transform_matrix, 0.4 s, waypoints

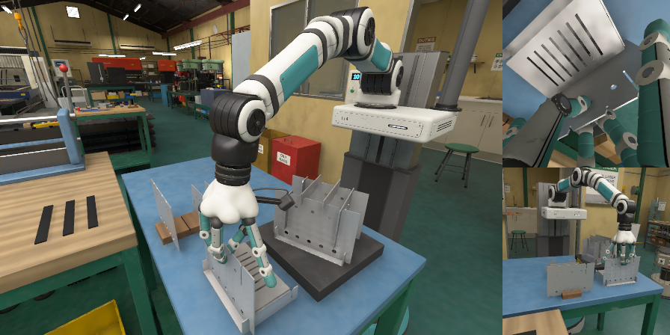R 802 118 112, 13 -2 -99, 99 -6 13, 0, tips 0 -5 146, 97 -32 142, 6 7 148, -6 7 148, -90 -29 145. Base. Camera 979 422 427, -57 -73 -38, -79 62 0
matrix: 0.065 0.990 0.127 0.802 0.998 -0.064 -0.016 0.118 -0.007 0.128 -0.992 0.112; gripper: 0.000; thumb: 0.000 -0.005 0.146; index: 0.097 -0.032 0.142; middle: 0.006 0.007 0.148; ring: -0.006 0.007 0.148; little: -0.090 -0.029 0.145
base: 0.000 0.000 0.000

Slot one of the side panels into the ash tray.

matrix: 0.065 0.990 0.125 0.802 0.998 -0.064 -0.016 0.118 -0.008 0.126 -0.992 0.109; gripper: 0.002; thumb: 0.000 -0.006 0.146; index: 0.099 -0.032 0.141; middle: 0.006 0.008 0.148; ring: -0.007 0.008 0.147
